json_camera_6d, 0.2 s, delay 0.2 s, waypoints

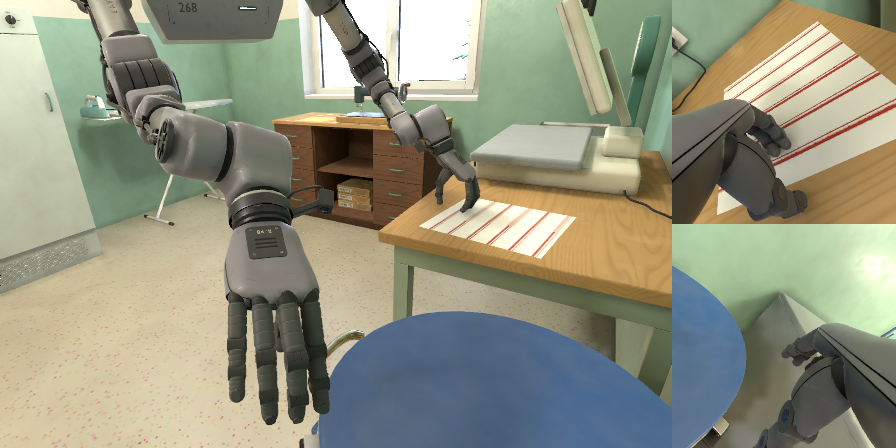R -41 135 366, 2 99 14, 32 12 -94, 96, tips 15 -12 123, 26 105 124, 5 106 125, -16 106 122, -40 102 103. L 311 -55 1035, -7 89 45, -83 -30 47, 50, tips 15 -14 125, 23 -79 125, 5 -79 125, -14 -80 122, -35 -80 110. Base. Camera 1136, -4 -92 -38
{"right": {"position": [-0.041, 0.135, 0.366], "rotation": [0.947, -0.060, 0.316, 0.321, 0.124, -0.939], "gripper": 0.096, "thumb": [0.015, -0.012, 0.123], "index": [0.026, 0.105, 0.124], "middle": [0.005, 0.106, 0.125], "ring": [-0.016, 0.106, 0.122], "little": [-0.040, 0.102, 0.103]}, "left": {"position": [0.311, -0.055, 1.035], "rotation": [-0.553, 0.340, -0.760, -0.830, -0.304, 0.468], "gripper": 0.050, "thumb": [0.015, -0.014, 0.125], "index": [0.023, -0.079, 0.125], "middle": [0.005, -0.079, 0.125], "ring": [-0.014, -0.080, 0.122], "little": [-0.035, -0.080, 0.110]}, "base": [0.000, 0.000, 0.000]}

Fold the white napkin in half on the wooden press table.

{"right": {"position": [-0.042, 0.135, 0.366], "rotation": [0.946, -0.058, 0.319, 0.324, 0.126, -0.938], "gripper": 0.096, "thumb": [0.015, -0.012, 0.123], "index": [0.026, 0.105, 0.124], "middle": [0.005, 0.106, 0.125], "ring": [-0.016, 0.106, 0.122], "little": [-0.040, 0.102, 0.103]}, "left": {"position": [0.301, -0.056, 1.042], "rotation": [-0.557, 0.334, -0.760, -0.827, -0.306, 0.472], "gripper": 0.050, "thumb": [0.015, -0.014, 0.125], "index": [0.023, -0.080, 0.125], "middle": [0.005, -0.080, 0.125], "ring": [-0.014, -0.081, 0.122], "little": [-0.035, -0.080, 0.110]}, "base": [0.000, 0.000, 0.000]}
